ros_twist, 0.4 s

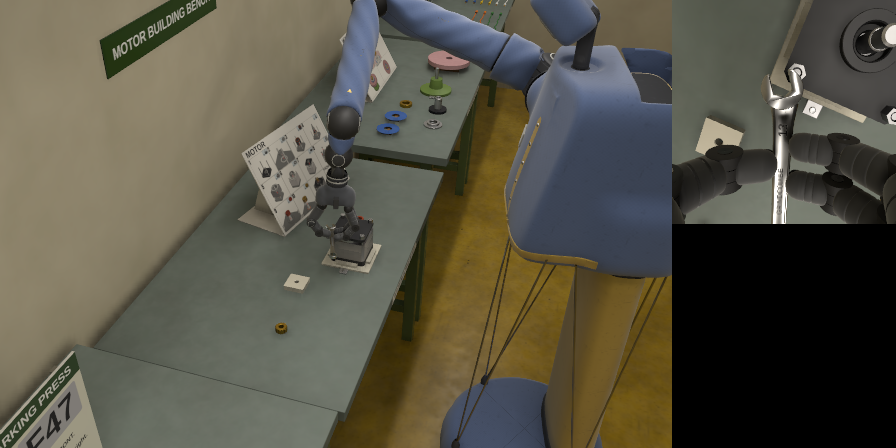R 656 25 138, 6 5 -100, -99 -16 -7, 6, tips 0 -16 159, 15 12 160, -15 12 160. Base. Camera 417 1676 1319, 11 -82 -56, -99 -14 0

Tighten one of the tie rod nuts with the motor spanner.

twist: {linear: {x: -0.028, y: -0.023, z: -0.017}, angular: {x: 0.01, y: -0.01, z: 0.11}}
gripper: {position: 0.000}
thumb: {thumb_x: 0.000, thumb_y: 0.000, thumb_z: 0.000}
index: {index_x: 0.000, index_y: 0.000, index_z: 0.000}
middle: {middle_x: 0.000, middle_y: 0.000, middle_z: 0.000}
cmd_vel: {linear: {x: 0.000, y: 0.000}, angular: {z: 0.000}}
